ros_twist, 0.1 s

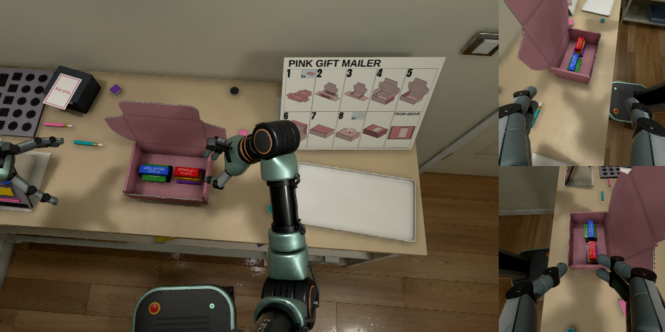R 484 -190 224, 7 61 -79, 100 -9 2, 42, tips 0 -30 146, 12 29 146, -12 29 147. L 488 189 223, 7 -62 -79, -100 -8 -2, 126, tips 0 75 145, 12 -74 147, -12 -74 147. Base. Camera 197 -274 1004, 34 -1 -94, -3 -100 0

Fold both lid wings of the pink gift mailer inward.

right_twist: {linear: {x: -0.005, y: 0.001, z: 0.003}, angular: {x: 0.00, y: 0.00, z: 0.00}}
right_gripper: {position: 0.042}
right_thumb: {thumb_x: 0.000, thumb_y: 0.000, thumb_z: 0.000}
right_index: {index_x: 0.000, index_y: 0.000, index_z: 0.000}
right_middle: {middle_x: 0.000, middle_y: 0.000, middle_z: 0.000}
left_twist: {linear: {x: -0.006, y: 0.000, z: 0.003}, angular: {x: 0.00, y: 0.00, z: 0.00}}
left_gripper: {position: 0.126}
left_thumb: {thumb_x: 0.000, thumb_y: 0.000, thumb_z: 0.000}
left_index: {index_x: 0.000, index_y: 0.000, index_z: 0.000}
left_middle: {middle_x: 0.000, middle_y: 0.000, middle_z: 0.000}
cmd_vel: {linear: {x: 0.213, y: 0.015}, angular: {z: -0.33}}
